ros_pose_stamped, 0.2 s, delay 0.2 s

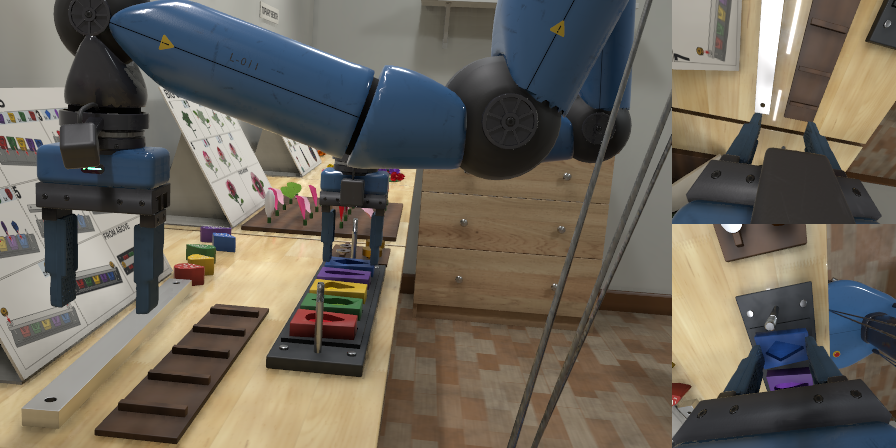R 359 -227 766, 0 0 -100, -100 0 0, 58. L 521 263 830, 0 0 -100, -100 -3 0, 62. Camera 264 846 1016, 11 -98 -19, -99 -12 5
right_pose: {position: {x: 0.3588, y: -0.2267, z: 0.7659}, orientation: {x: -0.707, y: 0.707, z: 0.001, w: 0.000}}
right_gripper: {position: 0.0584}
left_pose: {position: {x: 0.5206, y: 0.2631, z: 0.8305}, orientation: {x: -0.718, y: 0.696, z: -0.001, w: 0.002}}
left_gripper: {position: 0.0615}

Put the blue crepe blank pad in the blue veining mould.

right_pose: {position: {x: 0.3663, y: -0.2245, z: 0.7802}, orientation: {x: -0.708, y: 0.707, z: 0.002, w: 0.000}}
left_pose: {position: {x: 0.5207, y: 0.2632, z: 0.8304}, orientation: {x: -0.719, y: 0.696, z: -0.001, w: 0.002}}
